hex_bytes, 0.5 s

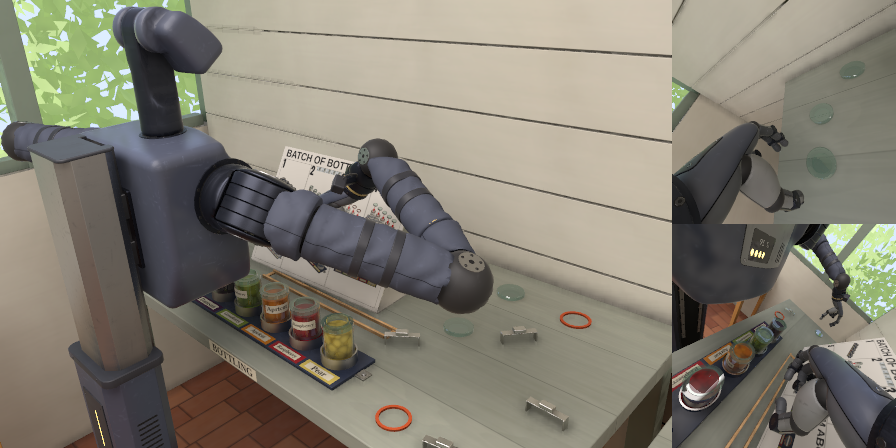R -50 532 1129, -7 100 -2, -83 -4 56, 15, tips 17 24 106, 17 66 108, 6 43 74, -10 41 66, -21 39 60. L -410 608 1596, 0 100 0, -36 0 -93, 67, tips 15 -6 124, 24 -87 125, 7 -87 125, -10 -40 66, -21 -39 60. Base. Camera 700, -2 40 92, 100 6 0

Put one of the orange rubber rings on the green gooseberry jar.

79122382D79A862A36F1F80382A7F380E7B97EA7FF8027F38008007F280080C7F98008008008008008004E0800800800800800800800800800800800800800800800800800800
